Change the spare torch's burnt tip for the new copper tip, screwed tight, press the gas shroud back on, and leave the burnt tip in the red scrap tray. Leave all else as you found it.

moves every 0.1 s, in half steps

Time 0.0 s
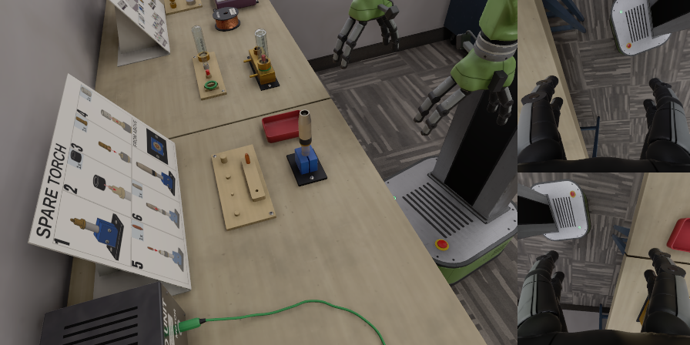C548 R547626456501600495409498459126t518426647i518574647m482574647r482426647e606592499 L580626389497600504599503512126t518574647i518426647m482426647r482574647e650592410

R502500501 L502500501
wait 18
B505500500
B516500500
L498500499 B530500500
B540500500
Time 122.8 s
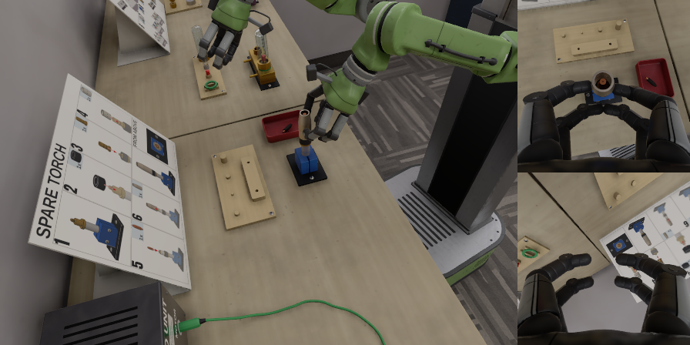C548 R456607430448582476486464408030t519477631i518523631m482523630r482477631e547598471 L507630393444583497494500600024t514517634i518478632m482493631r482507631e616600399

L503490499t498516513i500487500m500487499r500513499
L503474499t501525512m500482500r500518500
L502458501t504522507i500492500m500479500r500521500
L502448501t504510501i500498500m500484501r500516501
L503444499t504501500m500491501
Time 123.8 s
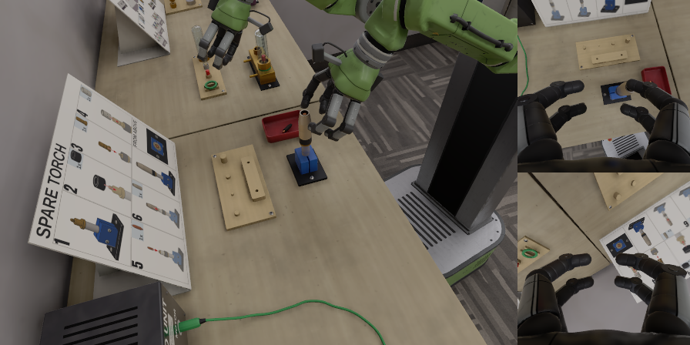C548 R456607430448582476486464408030t519477631i518523631m482523630r482477631e547598471 L509613379444583497495500600055t519538639i518466632m482468632r482533632e613594396

L513498426t500496494
L510498438t500497495
L507498457t500497495
L507498470
L505500485
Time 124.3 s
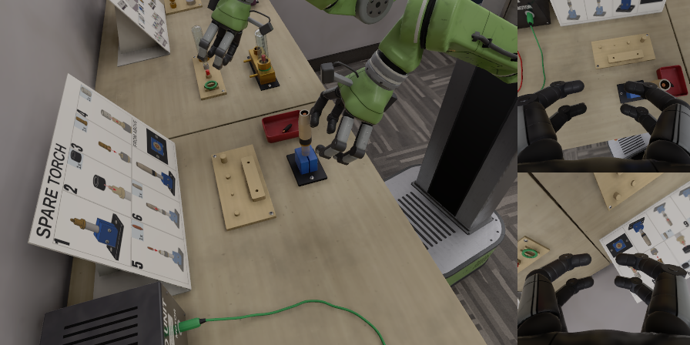C548 R456607430448582476486464408030t519477631i518523631m482523630r482477631e547598471 L511613367444583497495500600051t519533632i518466632m482468632r482533632e612594393

hold
hold
hold
hold
hold
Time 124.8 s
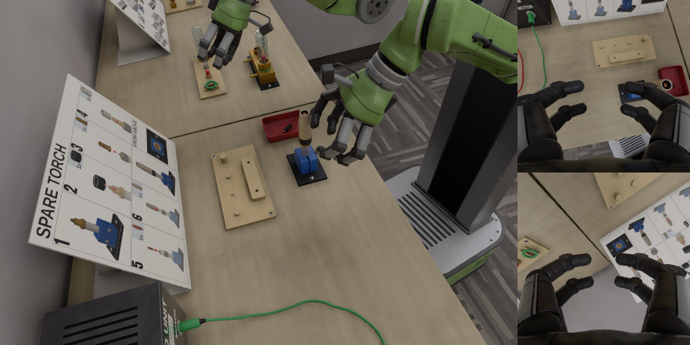C548 R456607430448582476486464408030t519477631i518523631m482523630r482477631e547598471 L511613366444583497494500600051t519533632i518466632m482468632r482533632e612594392

hold
hold
hold
hold
hold
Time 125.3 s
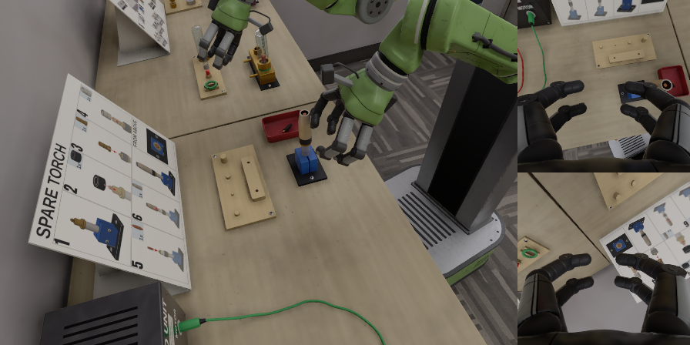C548 R456607430448582476486464408030t519477631i518523631m482523630r482477631e547598471 L511613366444583497494500600051t519533632i518466632m482468632r482533632e612594392

done
